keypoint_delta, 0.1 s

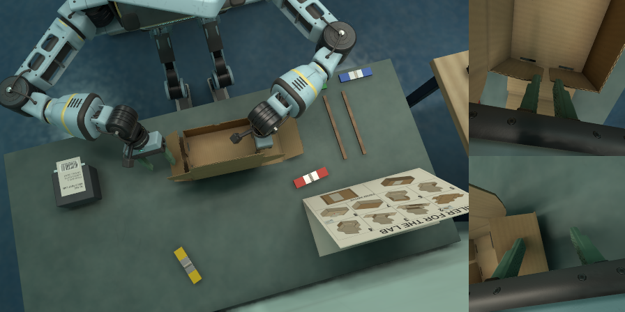R -222 1090 205, 35 85 -39, -93 31 -18, 69. L 86 1105 292, -1 100 -1, -20 0 98, 21. Base. Camera 1986, 1 98 21, 100 -1 0

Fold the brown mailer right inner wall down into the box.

R518504503524479505524503506 L501507499498499506500500497 B500500500
